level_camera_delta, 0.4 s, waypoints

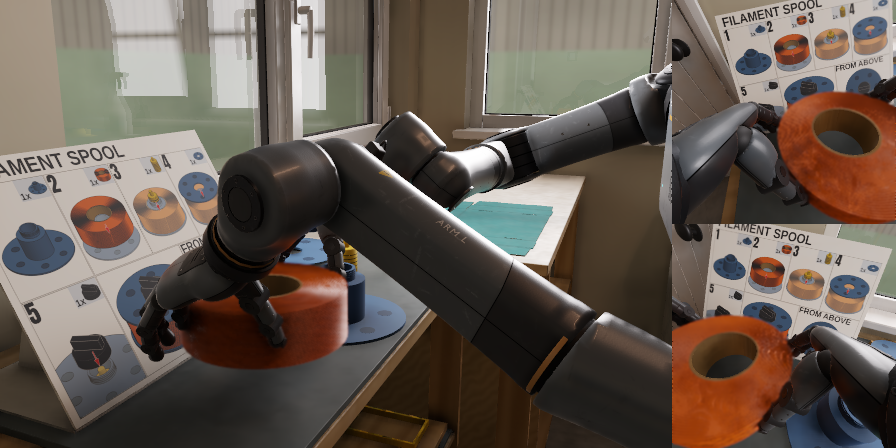R -50 258 767, -21 90 -39, -88 0 47, 96, tips 17 -13 122, 29 106 124, 6 107 125, -18 107 121. L -117 257 604, 13 90 42, 96 -1 -28, 96, tips 17 11 122, 28 -100 125, 6 -107 125, -18 -107 121. Camera 361, 0 23 97, 100 1 0

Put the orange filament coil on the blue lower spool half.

R521461546499500500492t513519504i498486504 L527461559501502501487t506498500i499510502
